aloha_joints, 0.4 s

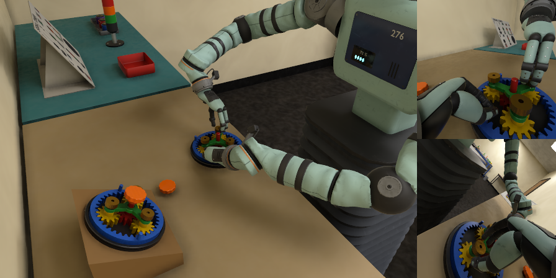R joints 28 63 -35 101 131 -81 -49, 380 -238 59, -1 13 -99, -11 99 13, 35, tips 12 15 105, 18 63 105, 3 63 105. L joints 49 12 -61 73 78 -38 41, 424 -159 14, -38 -58 -73, -83 56 -1, 0, tips 17 -33 104, 14 -42 103, 5 -37 58. Torso joints 331. Base. Camera 765 490 620, -35 -72 -60, -90 44 0
[0.857, 0.218, -1.065, 1.278, 1.353, -0.670, 0.711, 0.00, 0.017, -0.033, 0.104, 0.014, -0.042, 0.103, 0.005, -0.037, 0.058, 0.494, 1.099, -0.614, 1.768, 2.285, -1.421, -0.857, 0.43, 0.012, 0.015, 0.105, 0.018, 0.063, 0.105, 0.003, 0.063, 0.105, 0.331, 0.000, 0.000, 0.000]

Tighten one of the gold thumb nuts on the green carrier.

[0.851, 0.207, -1.073, 1.255, 1.355, -0.666, 0.696, 0.00, 0.013, -0.036, 0.103, 0.014, -0.043, 0.104, 0.005, -0.037, 0.056, 0.847, 0.906, -0.909, 1.442, 2.679, -2.168, -1.163, 0.23, 0.012, 0.024, 0.105, 0.018, 0.055, 0.105, 0.003, 0.054, 0.105, 0.330, 0.000, 0.000, 0.000]
